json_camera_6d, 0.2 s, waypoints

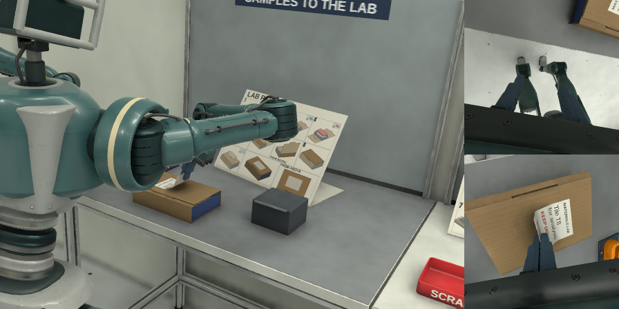R -135 59 1465, -33 80 50, -76 -54 36, 0. L -416 10 1410, 15 97 21, 82 -1 -57, 55. Base. Camera 665, 6 -94 -34
{"right": {"position": [-0.135, 0.059, 1.465], "rotation": [-0.557, 0.260, -0.789, -0.762, -0.539, 0.360], "gripper": 0.000}, "left": {"position": [-0.416, 0.010, 1.410], "rotation": [0.550, -0.254, 0.796, 0.822, -0.006, -0.569], "gripper": 0.055}, "base": [0.000, 0.000, 0.000]}

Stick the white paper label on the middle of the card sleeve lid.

{"right": {"position": [-0.134, 0.066, 1.466], "rotation": [-0.557, 0.260, -0.789, -0.761, -0.539, 0.360], "gripper": 0.000}, "left": {"position": [-0.417, 0.010, 1.410], "rotation": [0.550, -0.254, 0.796, 0.822, -0.006, -0.569], "gripper": 0.055}, "base": [0.000, 0.000, 0.000]}
